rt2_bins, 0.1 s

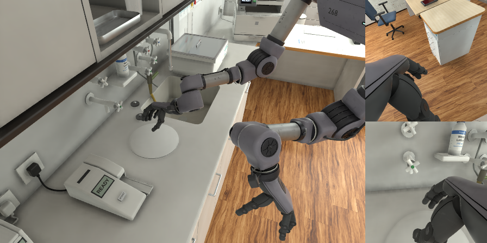R 641 -260 1008, 57 4 -82, 31 -93 17, 52, tips 15 14 124, 24 80 125, 5 80 125, -14 81 122, -35 81 109. L 473 292 1077, 37 5 -93, 74 -62 26, 96, tips 15 12 123, 26 -105 124, 5 -106 125, -16 -106 122, -40 -102 103. Base. Camera 763 520 1679, -25 -72 -65, -95 33 0

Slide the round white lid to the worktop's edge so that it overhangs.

0 128 128 121 128 128 128 117 128 128 128 128 128 128 128 128 128 128 128 128 128 128 128 128 128 121 128 128 128 0 128 128 128 128 128 128 128 128 128 128 128 128 128 128 128 128 128 128
